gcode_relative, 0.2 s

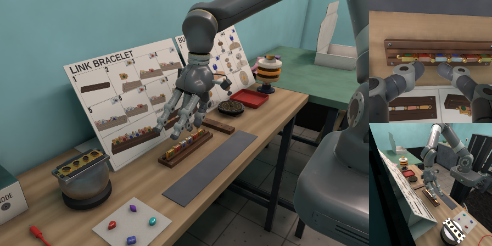R 504 11 78, 0 10 -99, 0 99 10, 16, tips 0 -20 175, 30 126 156, 0 19 178, -30 124 158. Camera 79 600 473, 54 -69 -48, -79 -61 0

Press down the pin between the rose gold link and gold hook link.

G91 G1 X0.1 Y0.3 Z-8.5 A0.0 B0.0 C0.0 S17.5
